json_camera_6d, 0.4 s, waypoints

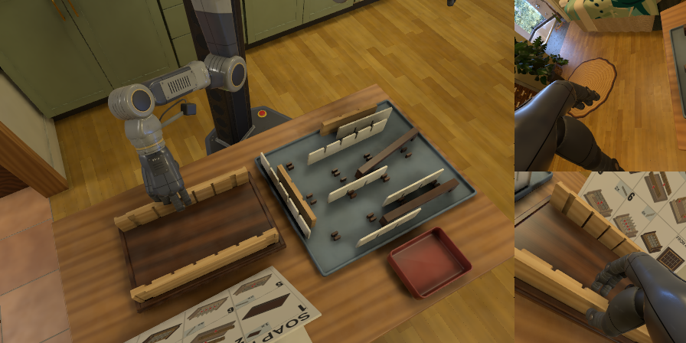R -178 55 772, 6 52 85, 38 78 -50, 25, tips 15 27 124, 24 67 126, 6 67 125, -10 41 63, -22 40 57. L 417 -437 808, 5 51 86, -83 -46 32, 96, tips 15 12 123, 21 -106 124, 4 -106 125, -13 -107 122, -28 -104 102. Base. Camera 759, -5 -51 -86
{"right": {"position": [-0.178, 0.055, 0.772], "rotation": [0.922, -0.356, 0.153, 0.383, 0.778, -0.498], "gripper": 0.025, "thumb": [0.015, 0.027, 0.124], "index": [0.024, 0.067, 0.126], "middle": [0.006, 0.067, 0.125], "ring": [-0.010, 0.041, 0.063], "little": [-0.022, 0.040, 0.057]}, "left": {"position": [0.417, -0.437, 0.808], "rotation": [-0.554, 0.731, -0.399, -0.831, -0.457, 0.317], "gripper": 0.096, "thumb": [0.015, 0.012, 0.123], "index": [0.021, -0.106, 0.124], "middle": [0.004, -0.106, 0.125], "ring": [-0.013, -0.107, 0.122], "little": [-0.028, -0.104, 0.102]}, "base": [0.000, 0.000, 0.000]}

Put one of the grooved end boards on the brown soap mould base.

{"right": {"position": [-0.178, 0.053, 0.770], "rotation": [0.922, -0.356, 0.153, 0.383, 0.778, -0.498], "gripper": 0.025, "thumb": [0.015, 0.027, 0.124], "index": [0.024, 0.067, 0.126], "middle": [0.006, 0.067, 0.126], "ring": [-0.010, 0.040, 0.065], "little": [-0.022, 0.040, 0.059]}, "left": {"position": [0.417, -0.437, 0.808], "rotation": [-0.554, 0.731, -0.399, -0.831, -0.456, 0.318], "gripper": 0.096, "thumb": [0.015, 0.012, 0.123], "index": [0.021, -0.106, 0.124], "middle": [0.004, -0.106, 0.125], "ring": [-0.013, -0.107, 0.122], "little": [-0.028, -0.104, 0.102]}, "base": [0.000, 0.000, 0.000]}
